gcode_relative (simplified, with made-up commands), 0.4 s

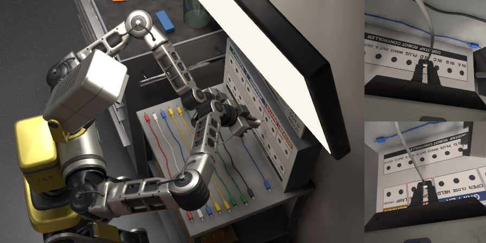R 594 -66 210, 74 7 -67, -10 100 0, 12. L 581 67 110, 74 8 -67, -10 99 0, 12. Base. Camera 123 -915 1603, 15 54 -83, 96 -28 -1

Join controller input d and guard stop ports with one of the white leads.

T1 G91 G1 X17.1 Y1.2 Z-0.4 A0.1 B-0.6 C0.0 S0.0
T2 G91 G1 X17.2 Y1.6 Z-0.1 A0.0 B-0.5 C0.2 S0.2
